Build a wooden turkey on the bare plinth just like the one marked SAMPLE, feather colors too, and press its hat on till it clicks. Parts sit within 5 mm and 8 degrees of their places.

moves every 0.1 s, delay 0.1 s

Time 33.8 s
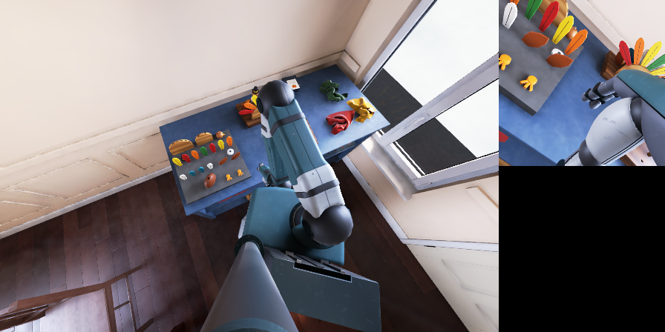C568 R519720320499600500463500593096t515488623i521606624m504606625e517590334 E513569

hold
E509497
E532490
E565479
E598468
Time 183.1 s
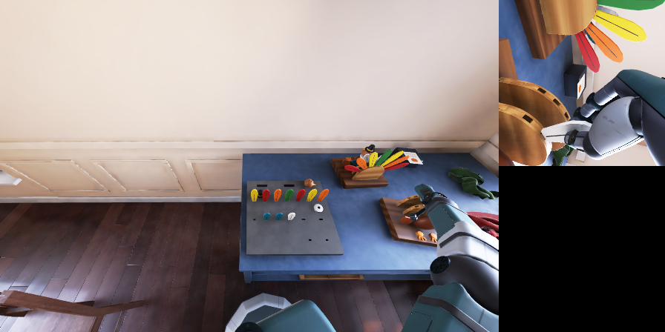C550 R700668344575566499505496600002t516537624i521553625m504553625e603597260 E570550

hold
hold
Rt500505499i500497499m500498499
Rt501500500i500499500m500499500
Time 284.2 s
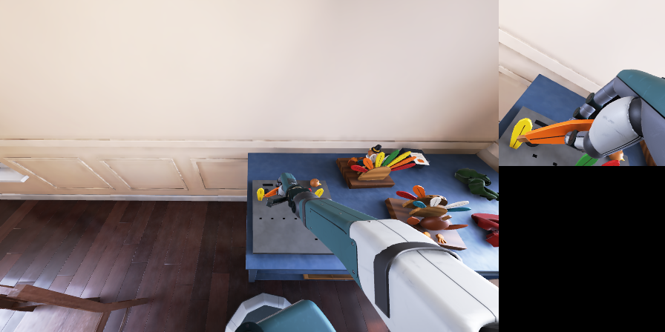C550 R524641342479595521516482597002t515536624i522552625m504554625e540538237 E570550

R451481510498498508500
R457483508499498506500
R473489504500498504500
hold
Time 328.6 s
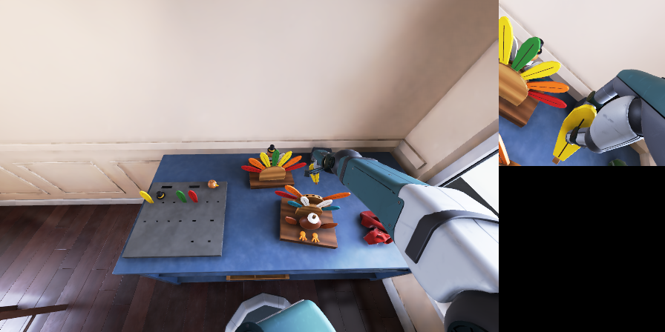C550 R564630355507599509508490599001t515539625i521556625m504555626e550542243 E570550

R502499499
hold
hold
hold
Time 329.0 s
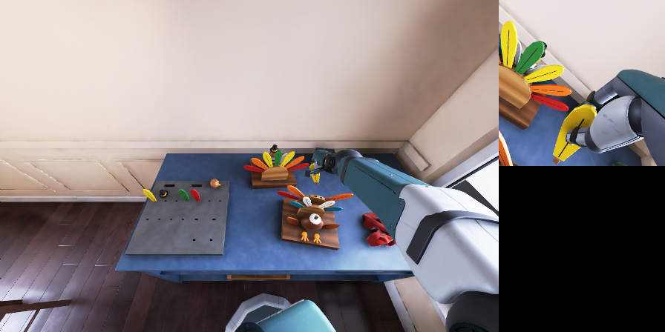C550 R565630355507599509509490599001t515539625i521556625m504555626e549542243 E570550

R495514499500499500500
R490529499499498501500
R489538498
R491538497498499501500
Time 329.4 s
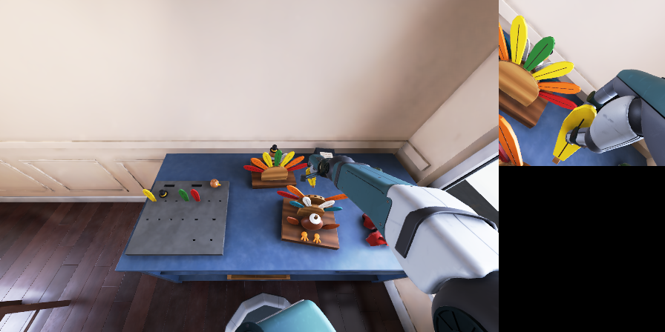C550 R561640355506599508507491599001t515539625i521556625m504555626e549544247 E570550

R497532496
R503525497
R504513498500501500500
R501504499
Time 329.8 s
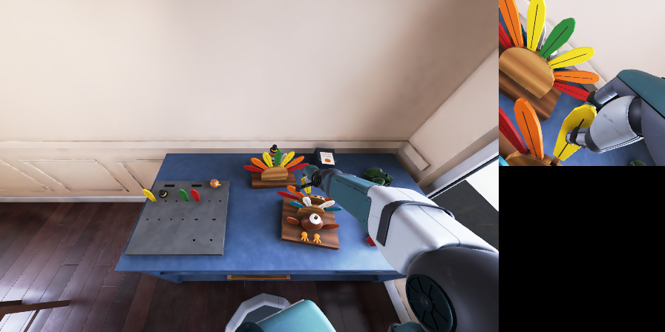C550 R561651353506600507507493599001t515539625i521556625m504555626e550547251 E570550

hold
hold
R501501500
R501502499
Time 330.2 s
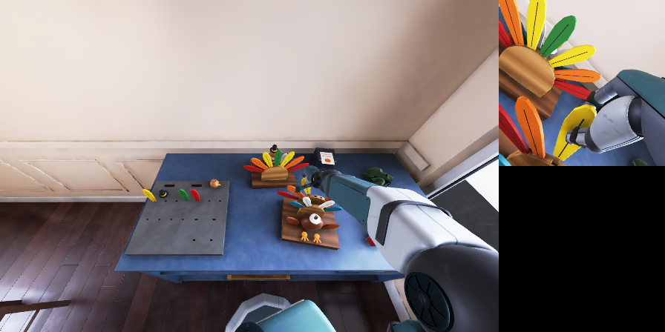C550 R561651353506600507507493599001t515539625i521556625m504555626e550547252 E570550

R501503499
R502503499
R503503499
R502504499
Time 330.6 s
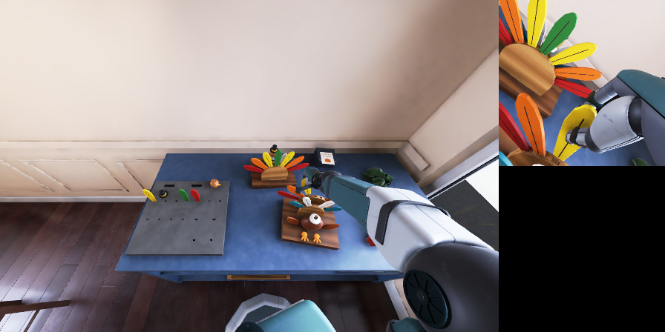C550 R562653353506600506508493599001t515539625i521556625m504555626e550547252 E570550

hold
hold
hold
R503503500499500500500
R504506501499501500500
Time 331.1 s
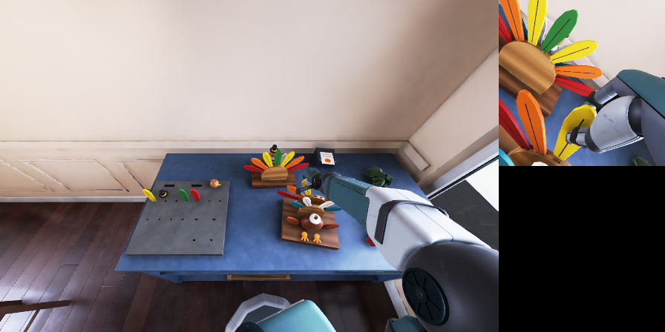C550 R562654353506600506508493599001t515539625i521556625m504555626e550548253 E570550

R504508501
R503507500
R502504499
hold
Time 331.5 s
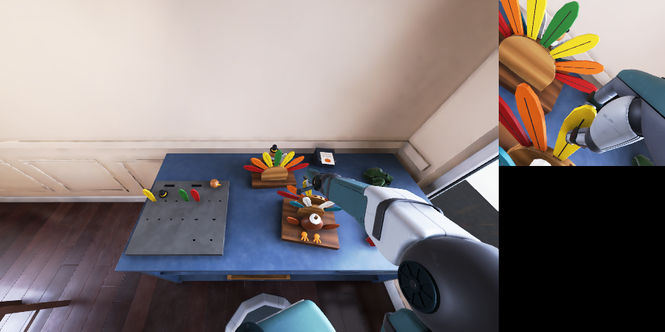C550 R564657353506600506509494599001t515539625i521556625m504555626e551549254 E570550

hold
Rt500509497i499495498m500496498
Rt500503499i500498499m500499499
Rt500499500i500501500m500501500
Rt500497500i500503500m500503500
Rt500495500i500505500m500505500
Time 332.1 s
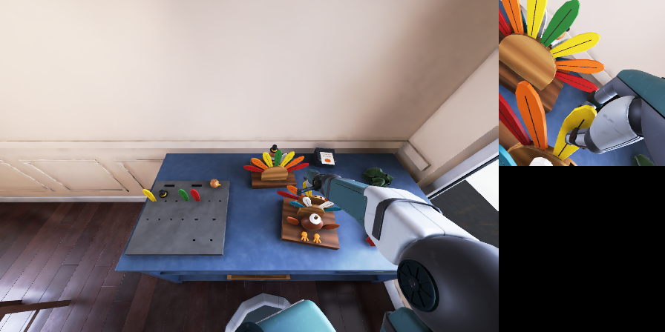C550 R564657353506600506509494599005t515537625i521558625m504556626e551549254 E570550

Rt500484499i500517500m500512499
Rt500474499i500522500m500523499
Rt500474499i500524500m500526500
Ri500515500
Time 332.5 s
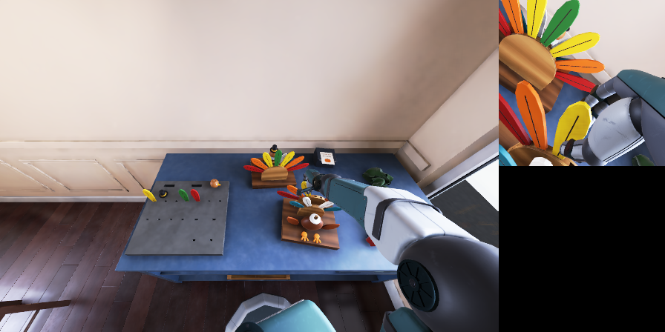C550 R564657353506600505509494599049t515515625i521579626m504578625e551549254 E570550

hold
R500500500
hold
hold
hold
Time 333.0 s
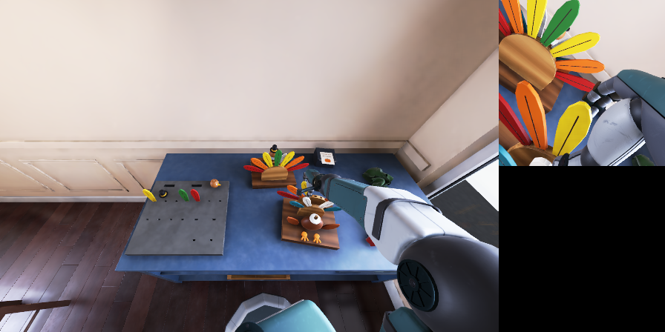C550 R564657353506600505509494599065t515507624i521587626m504587625e551549255 E570550

R500498500
R497491500
R493483501500499500500
R490477502500498500500
R487477503500497500500
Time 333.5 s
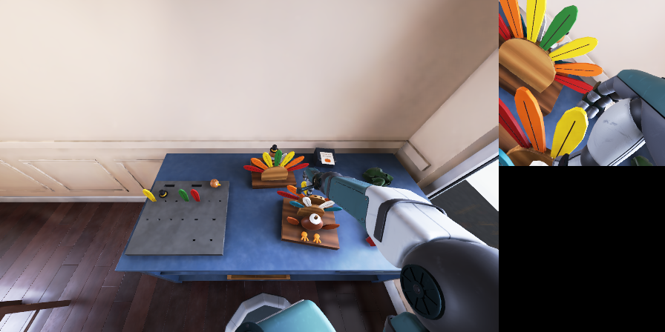C550 R562652354506600506507494600065t515507624i521587626m504587625e550547252 E570550

R474484506501496501500
R460493510503496503500
R452504513504496504500
R449511514504496505500
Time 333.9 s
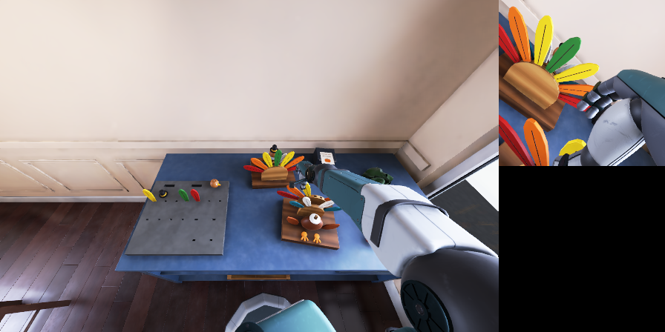C550 R549646357504600509502491600065t515507624i521587626m504587625e545547252 E570550

R449513514505497505500
R450512513506497506500
R451513513506498507500
R452516514506499508500
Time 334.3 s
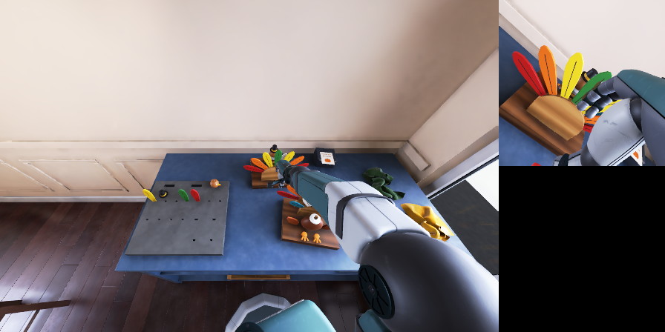C550 R528652363495599516498484599065t515507624i521587626m504587625e538552258 E570550

R452517514506499508500
R450516513506499509500
R450516511505499510500
R451518511505499510500
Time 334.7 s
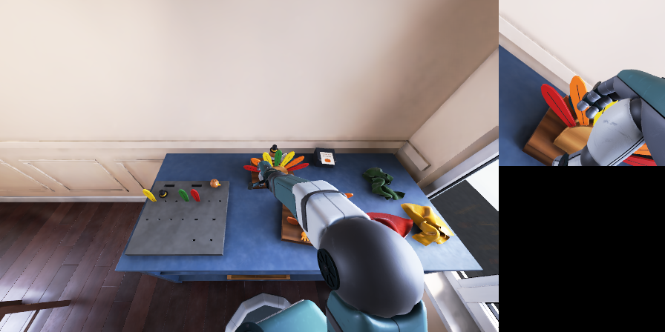C550 R507659369483596523499476597065t515507624i521587626m504587625e531559265 E570550

R452518512505499510500
R453518513505500510500
R453517514505500511500
R453517514504499510500
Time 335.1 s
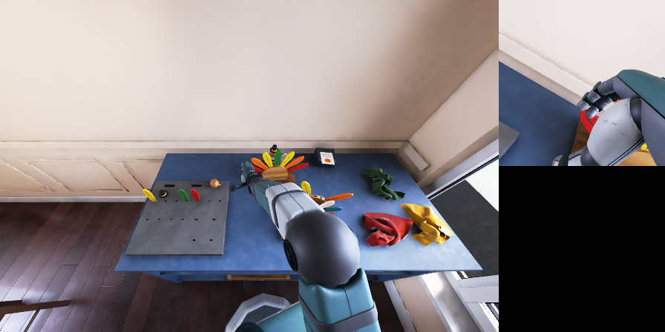C550 R486666375469591529503470595065t515507624i521587626m504587625e522570271 E570550

R453518513504499509500
R453519513504498509500
R453520515503498509500
R455521516502498508500
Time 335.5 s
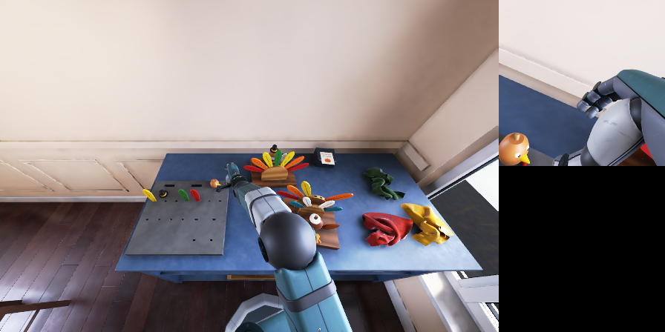C550 R465674381456584532504466594065t515507624i521587626m504587625e513586277 E570550

R461523514502498507500
R470523510502499505500
R483515505501499503500
hold
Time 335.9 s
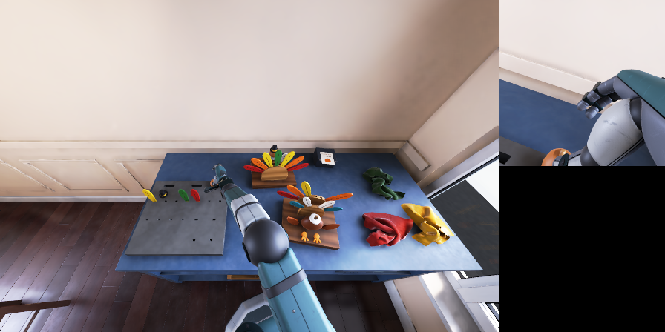C550 R449684386449580532505465594065t515507624i521587626m504587625e508601279 E570550

hold
hold
R501515503
R502531505
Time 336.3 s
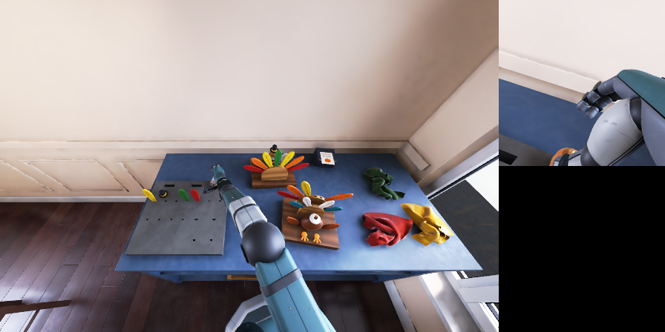C550 R449684387448579533505465593065t515507624i521587626m504587625e507604279 E570550

R502536503500501500500
R502530501
R502517500
hold
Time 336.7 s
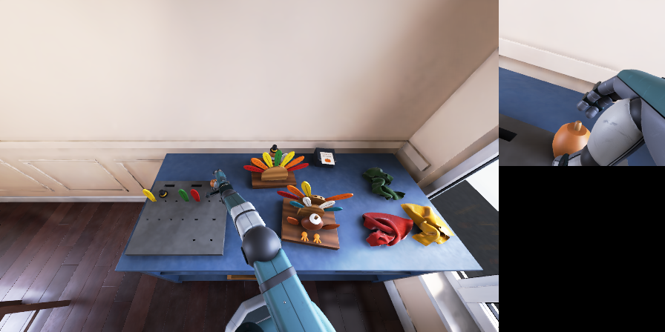C550 R450698388448579533506465594065t515507624i521587626m504587625e507616280 E570550

R501500500
hold
Rt500508501i500495500m500494500
Rt500514501i500489500m500488500
Rt500513500i500489500m500488500
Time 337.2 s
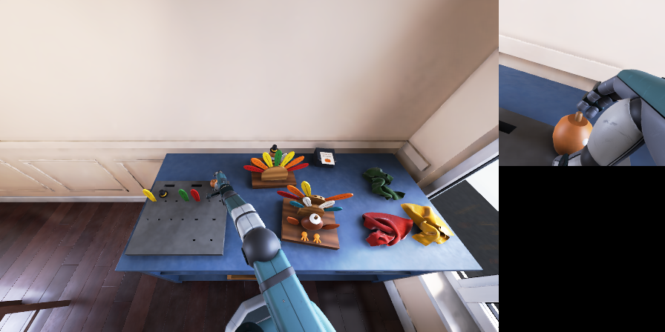C550 R450699388448579533506465593059t515510625i521584626m504584626e507616280 E570550

Rt500510500i500488500m500488500
Rt500499500i500498500m500499500
Rt501504499i500498499m501499499
R500500500500500500500t501510498i500496499m501499499
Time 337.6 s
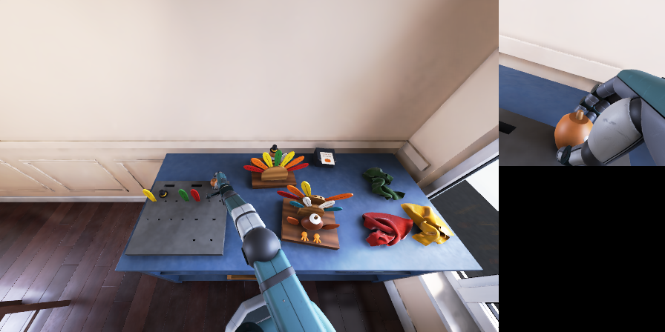C550 R450699388448579533506465593044t515516625i521576626m504575626e507616280 E570550

Rt501513498i500494499m500497499
R500497500
R502486499t501513498i499490499m500493499
R505473499
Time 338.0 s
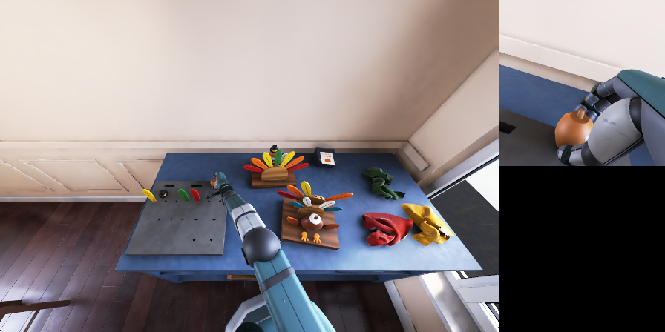C550 R450698388448579533506465593042t515519624i522576625m504576625e508613280 E570550

R510460501500501500500
R514452502500502500500
R519450504500503500500
R525452505500504500500
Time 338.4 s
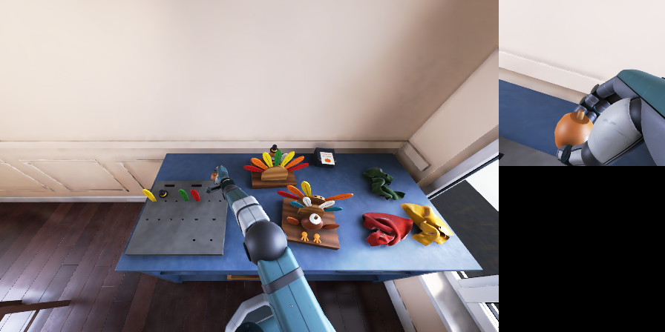C550 R456678389449579535509464593042t515518625i521575626m504575626e511596279 E570550

R531457507499504500500
R535460508499505500500
R537460509500505500500
R538459509500505500500
